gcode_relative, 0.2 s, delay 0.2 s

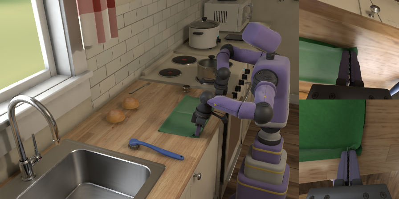R 287 39 18, 21 -20 -96, 17 -96 24, 2. L 278 387 18, 20 3 -98, -18 98 0, 2. Camera -70 1493 759, 42 -79 -44, -90 -44 -5

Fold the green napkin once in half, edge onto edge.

T1 G91 G1 X-0.5 Y-0.7 Z-0.2 A4.2 B0.2 C0.1 S0.0
T2 G91 G1 X-0.2 Y0.7 Z-0.9 A0.0 B0.0 C0.0 S0.5
